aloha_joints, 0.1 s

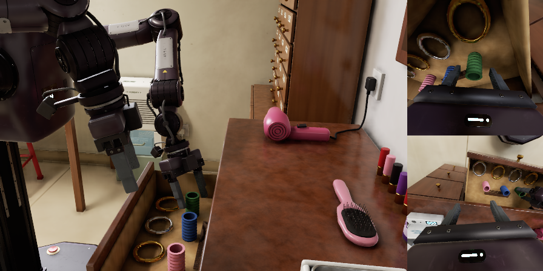R joints -9 116 27 121 -75 24 121, 436 -328 905, 24 7 -97, -26 97 0, 71. L joints 104 15 -123 103 -41 -13 137, 495 -34 679, 35 -27 -90, 62 79 0, 68. Torso joints 523. Camera 623 -855 1195, -11 92 -38, 99 13 1
[1.809, 0.265, -2.142, 1.805, -0.718, -0.231, 2.394, 0.62, -0.160, 2.033, 0.469, 2.104, -1.310, 0.414, 2.106, 0.64, 0.523]

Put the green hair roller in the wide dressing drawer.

[1.843, 0.281, -2.111, 1.828, -0.756, -0.206, 2.408, 0.62, -0.159, 2.033, 0.469, 2.104, -1.310, 0.414, 2.106, 0.64, 0.523]
